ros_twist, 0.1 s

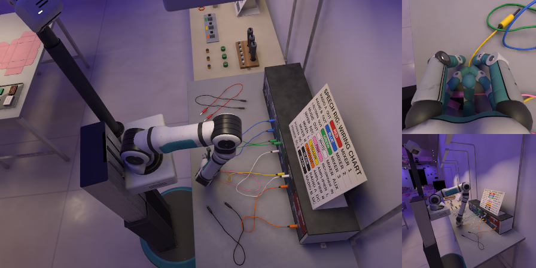R 332 94 863, 23 63 -74, 35 -76 -54, 19, tips 0 -25 147, 23 -7 146, 5 4 145, 12 -17 93, -4 -1 144. Base. Camera 286 -592 2225, 2 54 -84, 96 -23 -13

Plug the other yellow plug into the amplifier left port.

twist: {linear: {x: -0.106, y: 0.053, z: 0.001}, angular: {x: -0.03, y: 0.02, z: -0.33}}
gripper: {position: 0.018}
thumb: {thumb_x: 0.000, thumb_y: 0.000, thumb_z: 0.000}
index: {index_x: 0.000, index_y: 0.000, index_z: 0.000}
middle: {middle_x: 0.000, middle_y: 0.000, middle_z: 0.000}
ring: {ring_x: 0.000, ring_y: 0.000, ring_z: 0.000}
little: {little_x: 0.000, little_y: 0.000, little_z: 0.000}
cmd_vel: {linear: {x: 0.000, y: 0.000}, angular: {z: 0.00}}
